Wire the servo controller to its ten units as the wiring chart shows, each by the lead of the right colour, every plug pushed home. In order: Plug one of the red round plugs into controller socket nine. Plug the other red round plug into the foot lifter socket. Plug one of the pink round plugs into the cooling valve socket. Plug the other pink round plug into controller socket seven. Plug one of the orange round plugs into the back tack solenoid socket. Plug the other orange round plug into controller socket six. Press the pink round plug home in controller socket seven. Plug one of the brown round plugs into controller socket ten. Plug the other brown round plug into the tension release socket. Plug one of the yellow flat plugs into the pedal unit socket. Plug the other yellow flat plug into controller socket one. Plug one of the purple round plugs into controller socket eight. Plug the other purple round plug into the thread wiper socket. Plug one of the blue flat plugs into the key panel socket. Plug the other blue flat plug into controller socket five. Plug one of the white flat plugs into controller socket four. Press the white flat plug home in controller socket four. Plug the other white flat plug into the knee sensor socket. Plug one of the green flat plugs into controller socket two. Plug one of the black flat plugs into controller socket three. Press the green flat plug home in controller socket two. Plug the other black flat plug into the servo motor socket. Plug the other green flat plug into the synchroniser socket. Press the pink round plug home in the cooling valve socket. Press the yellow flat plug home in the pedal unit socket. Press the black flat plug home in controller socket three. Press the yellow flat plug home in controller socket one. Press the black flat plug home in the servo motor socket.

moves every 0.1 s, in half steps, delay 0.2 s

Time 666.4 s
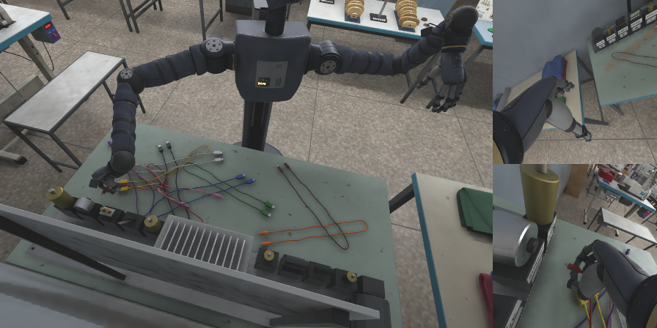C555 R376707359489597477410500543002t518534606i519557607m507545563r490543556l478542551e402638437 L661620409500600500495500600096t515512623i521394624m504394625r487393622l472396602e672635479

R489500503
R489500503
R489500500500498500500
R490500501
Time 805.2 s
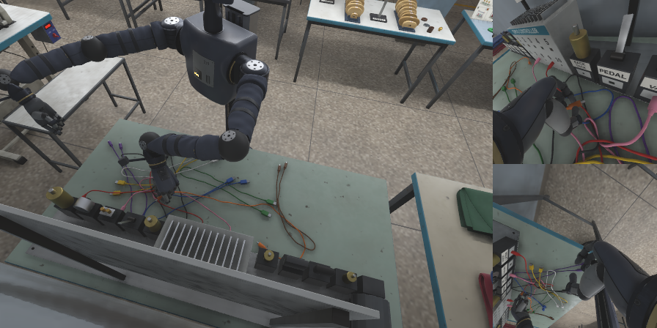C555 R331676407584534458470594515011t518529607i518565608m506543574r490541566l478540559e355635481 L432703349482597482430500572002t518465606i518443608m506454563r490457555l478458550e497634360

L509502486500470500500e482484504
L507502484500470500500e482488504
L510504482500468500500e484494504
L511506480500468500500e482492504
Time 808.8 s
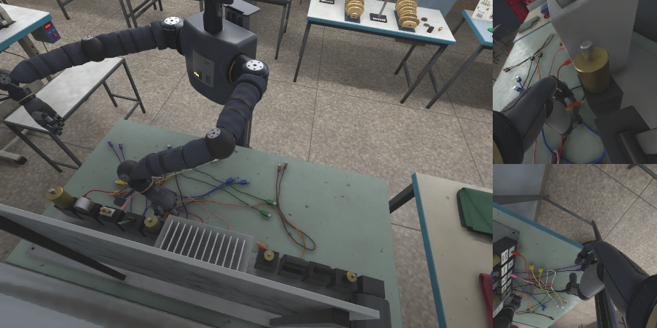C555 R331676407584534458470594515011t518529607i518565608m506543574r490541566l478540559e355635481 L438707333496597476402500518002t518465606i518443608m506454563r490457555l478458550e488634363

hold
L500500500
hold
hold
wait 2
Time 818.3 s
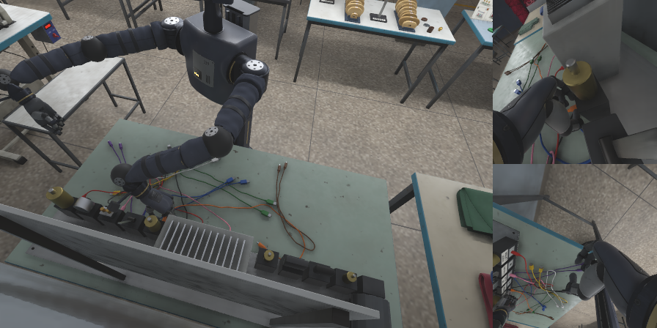C555 R331676407584534458470594515011t518529607i518565608m506543574r490541566l478540559e355635481 L437703329496597478402500518011t518472607i517435608m506456574r490460566l479461559e487632363

L507472527e507468499
L508480531e507474499
L506488523e504484499
Le500492500
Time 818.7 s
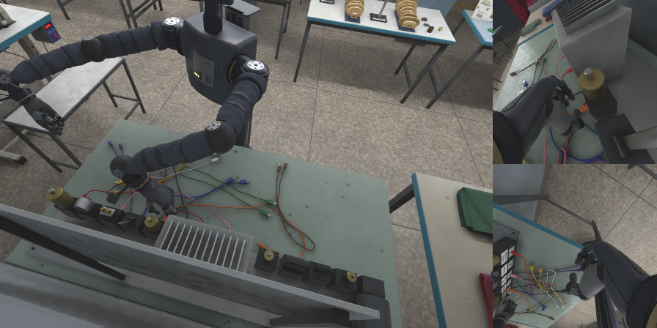C555 R331676407584534458470594515011t518529607i518565608m506543574r490541566l478540559e355635481 L438697333496597478402500518011t518472607i517435608m506456574r490460566l479461559e489625362

hold
hold
L507498501500504500500t499503500i499497500
L517498503500510500500t499510500i499488499
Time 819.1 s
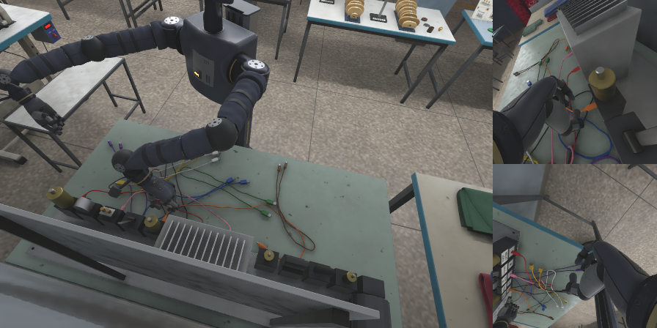C555 R331676407584534458470594515011t518529607i518565608m506543574r490541566l478540559e355635481 L439696335496597478402500518011t518472607i517435608m506456574r490460566l479461559e489624362

L527498504500516500500t497514507i498481509
L534498506500520500500t498517514i498476517
L542498506499526501500t498524516i499475514
L549496507499530501500t500525509i500483505
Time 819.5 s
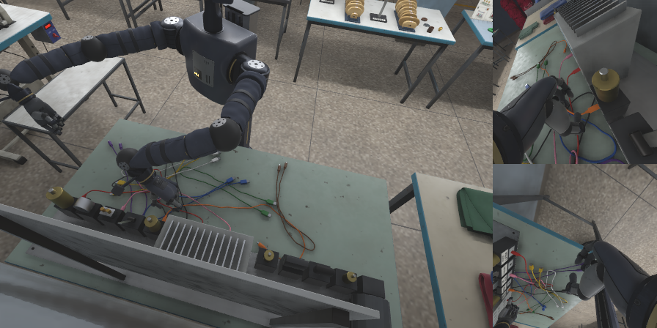C555 R331676407584534458470594515011t518529607i518565608m506543574r490541566l478540559e355635481 L443695336494597478404500526031t516483611i515419615m506456574r490460566l479461559e496622361

L554496509500532500500t501518502i500490499
L552496507500532500500t500508499i500496499
L551496509500532500500
L551496509499532501500
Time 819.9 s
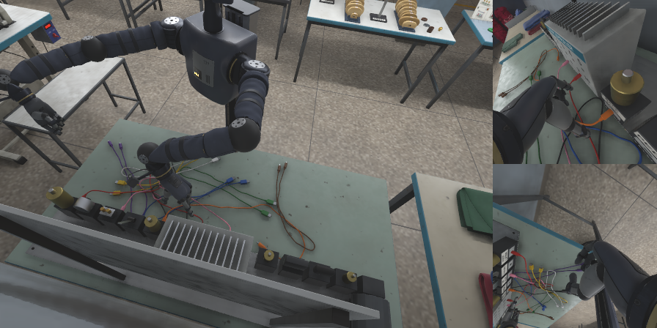C555 R331676407584534458470594515011t518529607i518565608m506543574r490541566l478540559e355635481 L453695338489597479412500547070t516511623i515395624m506456574r490460566l479461559e511619359

L551496509499532501500t500501500
L554496509500530500500
L552496507500530500500
L552494507500532500500
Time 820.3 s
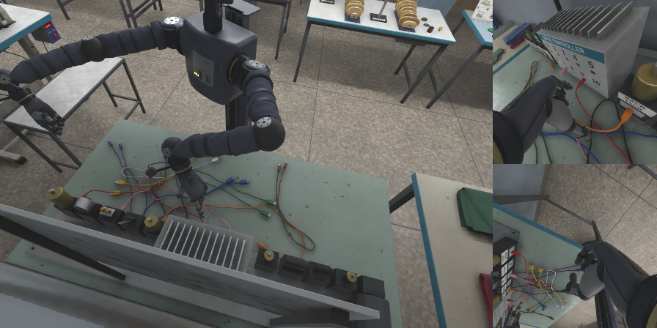C555 R331676407584534458470594515011t518529607i518565608m506543574r490541566l478540559e355635481 L464694340483597482426499567072t515512623i515394624m506456574r490460566l479461559e529618360

L552494507499532501500e597524527
L552496507499532501500e599532535
L554496503500532500500e602536543
L559496498501532499500e603540556
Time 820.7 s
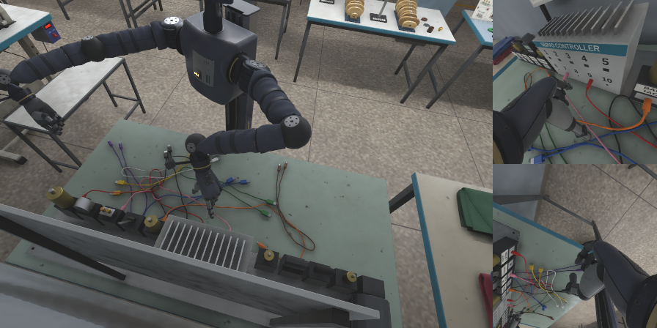C555 R331676407584534458470594515011t518529607i518565608m506543574r490541566l478540559e355635481 L475693342479597486443499582072t515512623i515394624m506456574r490460566l479461559e549623366

L565498489501530496500
L568500481503530494500
L569500474506530494500
L571504472507530493500
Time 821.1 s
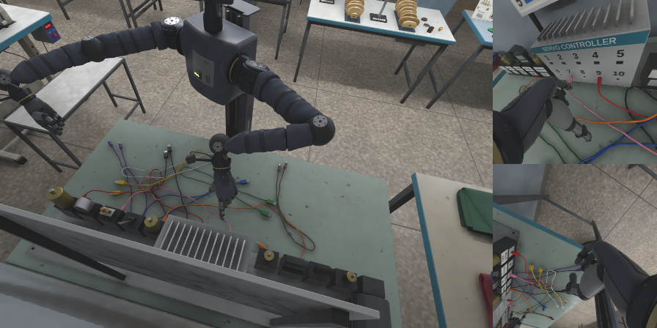C555 R331676407584534458470594515011t518529607i518565608m506543574r490541566l478540559e355635481 L488692341478597492464499593072t515512623i515394624m506456574r490460566l479461559e570631379

L572504471506530492500
L572504471506530492500
L572502471506530494500
L572500471506532494500
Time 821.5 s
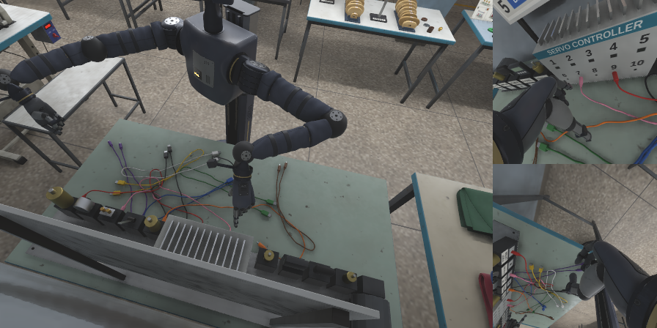C555 R331676407584534458470594515011t518529607i518565608m506543574r490541566l478540559e355635481 L503693335483598502485496599072t515512623i515394624m506456574r490460566l479461559e583638394

L574502472506532492500e524518544
L574506475506530492500e517516534
L572512471504530493500e513508524
L569522468504528493500e506504511
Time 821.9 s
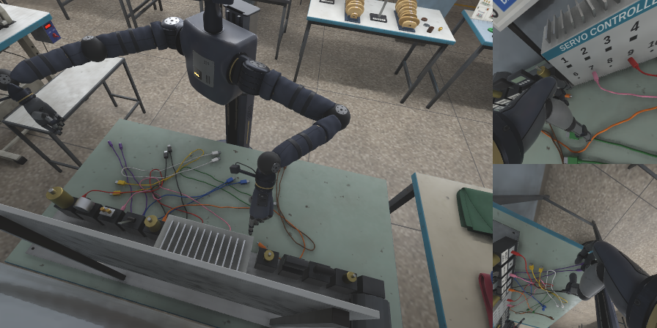C555 R331676407584534458470594515011t518529607i518565608m506543574r490541566l478540559e355635481 L519693329489599509508491599072t515512623i515394624m506456574r490460566l479461559e588641403

L547532468504518496500
L524542470501510499500
L509540477
L504528484499500499500
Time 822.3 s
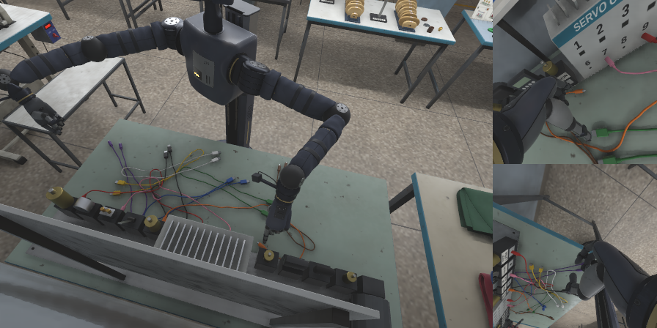C555 R331676407584534458469594515011t518529607i518565608m506543574r490541566l478540559e355635481 L531699323494599514523487596072t515512623i515394624m506456574r490460566l479461559e588641403

L503514492
hold
hold
hold
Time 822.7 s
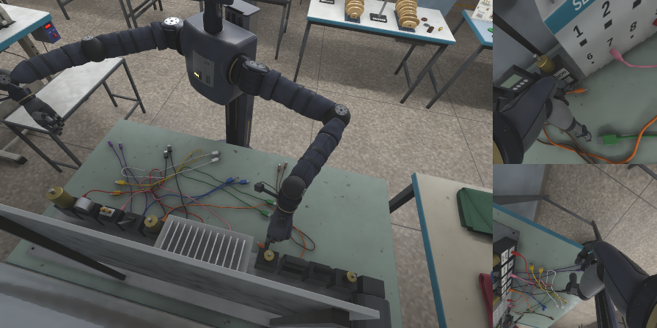C555 R331676407584534458470594515011t518529607i518565608m506543574r490541566l478540559e355635481 L532704320495599514524488596072t515512623i515394624m506456574r490460566l479461559e587640401

L497500500
L492502500
L489504500
L490504499
L492504500
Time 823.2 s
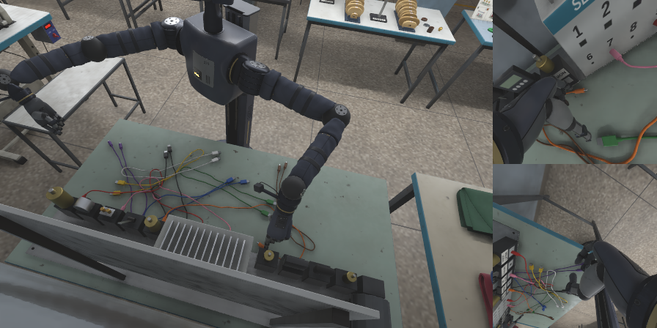C555 R331676407584534458470594515011t518529607i518565608m506543574r490541566l478540559e355635481 L531705319495599514524488596072t515512623i515394624m506456574r490460566l479461559e587640400

L490504501
L489504503
L487504501
L490506501
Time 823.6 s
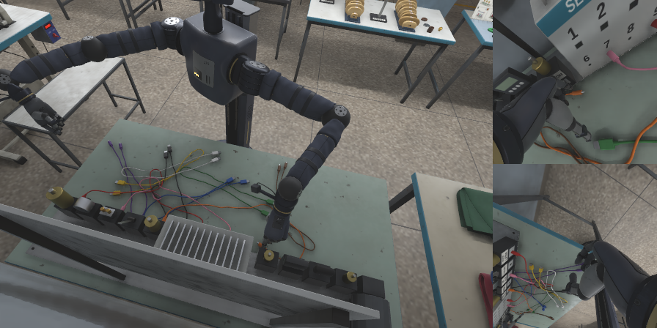C555 R331676407584534458469594515011t518529607i518565608m506543574r490541566l478540559e355635481 L529706319495599514524488596072t515512623i515394624m506456574r490460566l479461559e586639399

L494508500
L499510499
L500510497
L500510500
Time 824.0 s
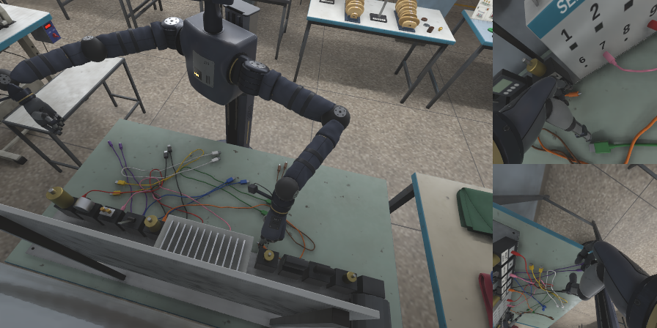C555 R331676407584534458470594515011t518529607i518565608m506543574r490541566l478540559e355635481 L527707320495599514524488596072t515512623i515394624m506456574r490460566l479461559e585639397

L501510501
L504506504
L504502507
L504500510
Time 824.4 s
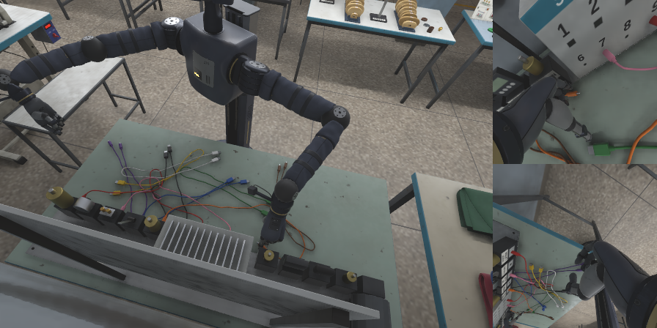C555 R331676407584534458470594515011t518529607i518565608m506543574r490541566l478540559e355635481 L528709319495599514524488596072t515512623i515394624m506456574r490460566l479461559e585638397

L506500511
L507500510
L507500510e506510511
L506500511e506510511
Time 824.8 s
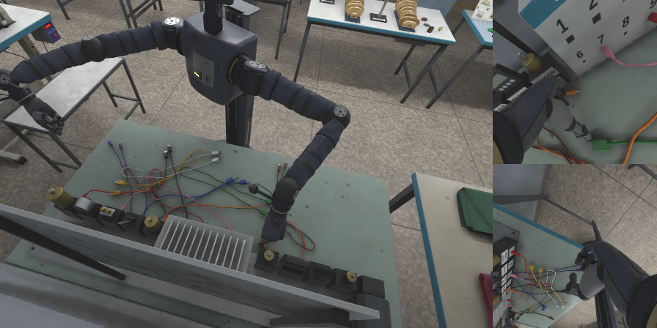C555 R331676407584534458470594515011t518529607i518565608m506543574r490541566l478540559e355635481 L529709322495599514524488596072t515512623i515394624m506456574r490460566l479461559e586639399

L506500511e504508510
L506500509
L506500509
L506500509
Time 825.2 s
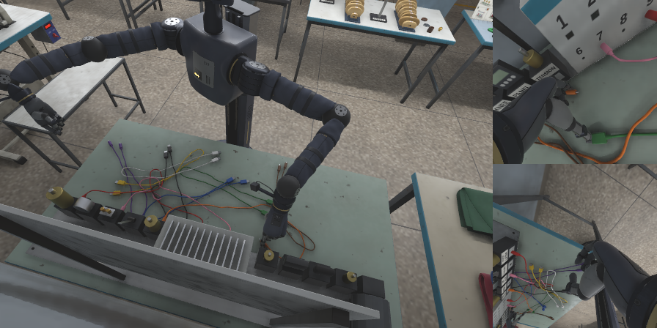C555 R331676407584534458470594515011t518529607i518565608m506543574r490541566l478540559e355635481 L530709324495599514524488596072t515512623i515394624m506456574r490460566l479461559e588641402

L507498510
L506498511
L504500510
L506502509
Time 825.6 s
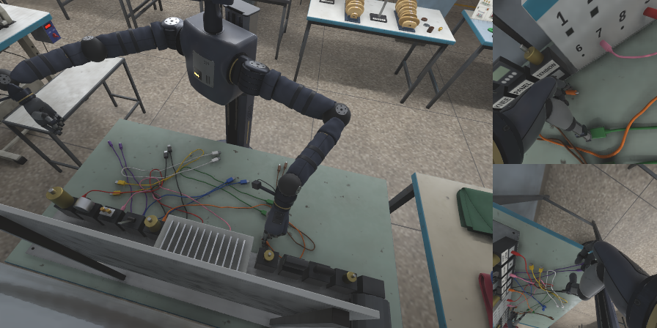C555 R331676407584534458470594515011t518529607i518565608m506543574r490541566l478540559e355635481 L531709325495599514524488596072t515512623i515394624m506456574r490460566l479461559e589641404

L506502509
L507500510
L507498510
L504498507
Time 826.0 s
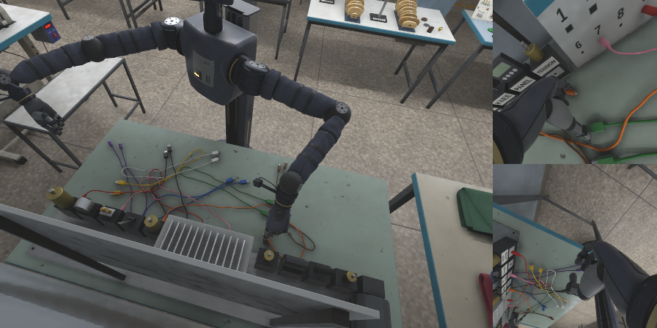C555 R331676407584534458470594515011t518529607i518565608m506543574r490541566l478540559e355635481 L532710327495599514524488596072t515512623i515394624m506456574r490460566l479461559e590641406

L501500504
hold
L500500500
hold
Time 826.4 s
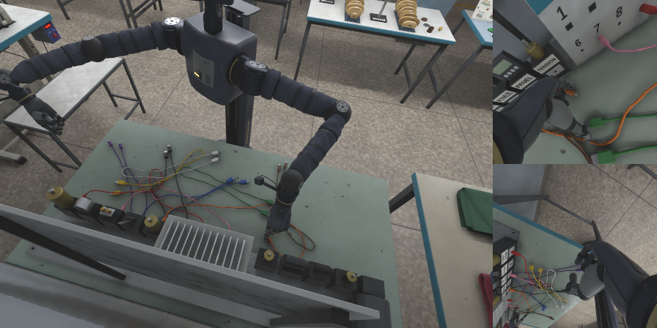C555 R331676407584534458470594515011t518529607i518565608m506543574r490541566l478540559e355635481 L533709329495599514524488596072t515512623i515394624m506456574r490460566l479461559e590642408

hold
hold
L500500497
L499500493
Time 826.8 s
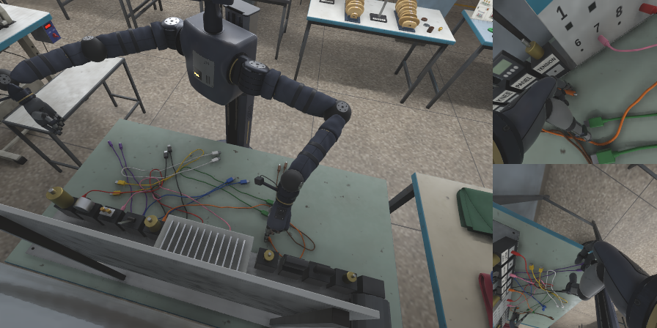C555 R331676407584534458470594515011t518529607i518565608m506543574r490541566l478540559e355635481 L533709329495599514524488596072t515512623i515394624m506456574r490460566l479461559e590641408

L500500492
L501498493
L506498497
L507498504
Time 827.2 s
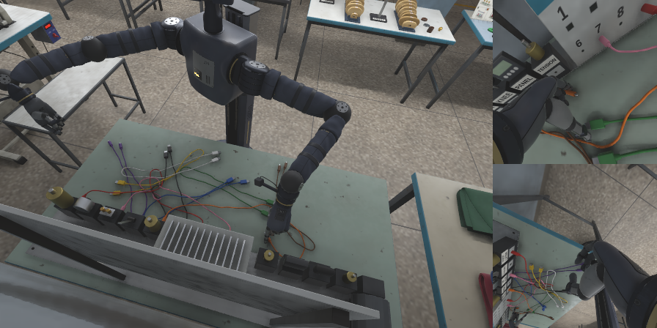C555 R331676407584534458470594515011t518529607i518565608m506543574r490541566l478540559e355635481 L533709327495599514524488596072t515512623i515394624m506456574r490460566l479461559e590641406

L508500509
L508500509
L508500509e504510513
L507500507
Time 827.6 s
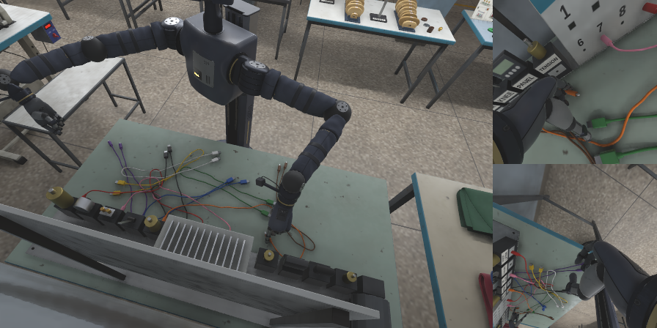C555 R331676407584534458470594515011t518529607i518565608m506543574r490541566l478540559e355635481 L535709328495599514524488596072t515512623i515394624m506456574r490460566l479461559e591641408

L507500507
L507500507
L506500509
L506500509
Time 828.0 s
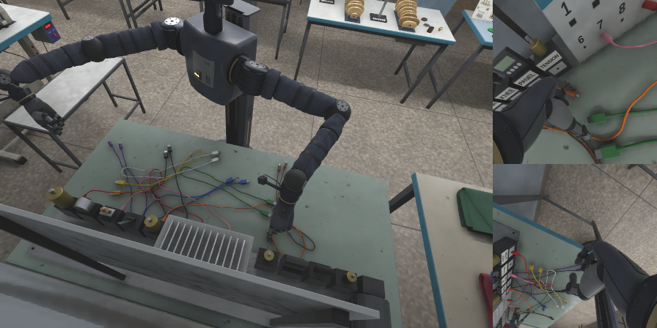C555 R331676407584534458470594515011t518529607i518565608m506543574r490541566l478540559e355635481 L536709330495599514524488596072t515512623i515394624m506456574r490460566l479461559e591643411

L506500506
L503498503
hold
hold
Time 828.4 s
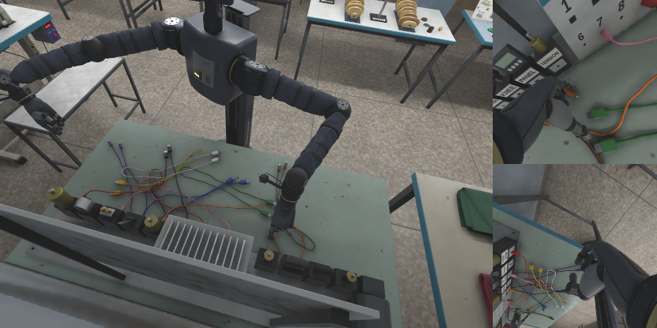C555 R331676407584534458470594515011t518529607i518565608m506543574r490541566l478540559e355635481 L537709331495599514524488596072t515512623i515394624m506456574r490460566l479461559e592643412

L500500500
L500496500
L500488500
L500478503
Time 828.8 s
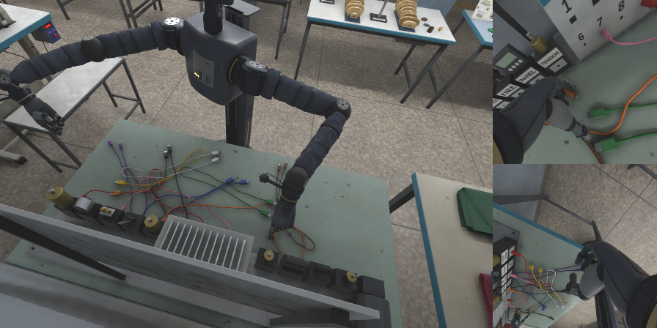C555 R331676407584534458470594515011t518529607i518565608m506543574r490541566l478540559e355635481 L537709331495599514524488596072t515512623i515394624m506456574r490460566l479461559e592643412

L501468504499502501500
L507460513496502501500e508510528
L514458526491500503500
L517458537489500503500
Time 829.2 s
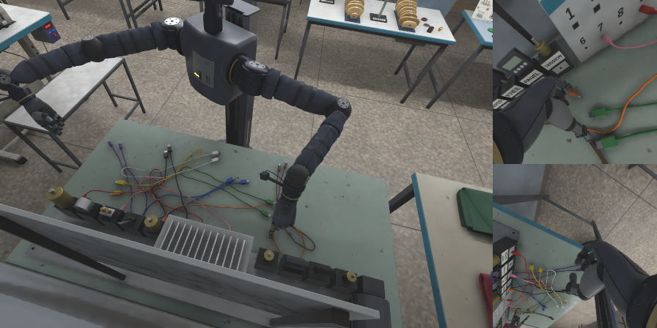C555 R331676407584534458470594515011t518529607i518565608m506543574r490541566l478540559e355635481 L537704332494599513525489596072t515512623i515394624m506456574r490460566l479461559e593643415

L517458543489500503500
L517458543489500503500
L520460540489500503500e505516568
L520460540487500504500e502518571
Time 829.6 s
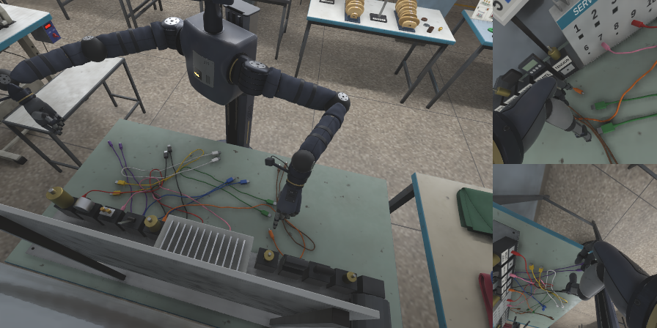C555 R331676407584534458470594515011t518529607i518565608m506543574r490541566l478540559e355635481 L541694339492600505525497597072t515512623i515394624m506456574r490460566l479461559e596645429

L520460543487500504500e502506571
L518466541490500504500e504484566
L514470534491500503500e501478555
L508476526493500501500
